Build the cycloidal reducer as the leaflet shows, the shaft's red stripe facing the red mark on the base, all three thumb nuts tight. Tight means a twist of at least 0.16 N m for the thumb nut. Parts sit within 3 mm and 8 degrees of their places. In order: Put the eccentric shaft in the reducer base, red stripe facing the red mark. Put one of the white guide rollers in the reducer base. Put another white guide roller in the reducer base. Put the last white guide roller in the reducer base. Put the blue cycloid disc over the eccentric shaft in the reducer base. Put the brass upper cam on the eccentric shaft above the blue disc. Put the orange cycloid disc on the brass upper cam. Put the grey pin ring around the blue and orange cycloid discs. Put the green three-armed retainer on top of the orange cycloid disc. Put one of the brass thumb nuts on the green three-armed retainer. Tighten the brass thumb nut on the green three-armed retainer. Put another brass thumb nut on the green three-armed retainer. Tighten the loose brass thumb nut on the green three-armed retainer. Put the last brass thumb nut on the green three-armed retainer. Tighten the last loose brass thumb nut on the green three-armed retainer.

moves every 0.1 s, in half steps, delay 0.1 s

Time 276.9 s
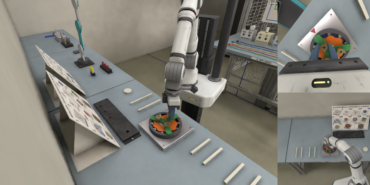C534 R535640400500600499515499401029e563523468

R500500500500386500500
R500498500500386500500
R500500500500386500500
R502500499501386502500
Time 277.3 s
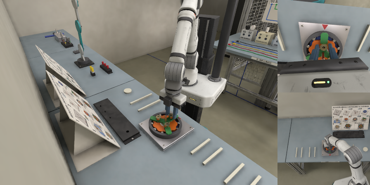C534 R535640400500600500583500444029e563523468

R500500500501386502500
R500498500500386500500
R500500500500386500500
R500500500500386500500
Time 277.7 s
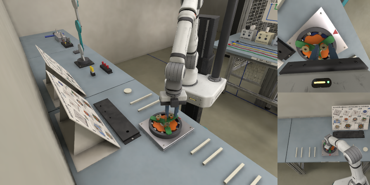C534 R535640400500600500598500522029e563523468

R501500502501386502500
R500498500500386500500
R500498500500386500500
R500500500500386500500
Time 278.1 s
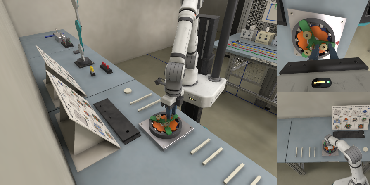C534 R535640400500600500542500591029e563523467

R501500502498386501500
R500500500498386501500
R500500500500386500500
R500500500501386502500
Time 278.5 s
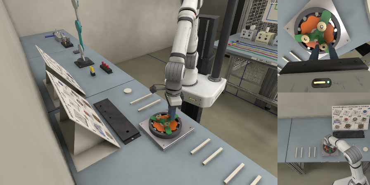C534 R535640400500600500472500596029e563523468

R500500500500394500500
R500498500500432500500
R500500500500472500500
R500500500
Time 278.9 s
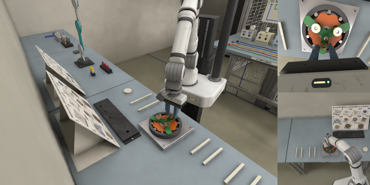C534 R535640400500600500422500563029e563523467

R501500502500500500484
hold
R500500500
hold
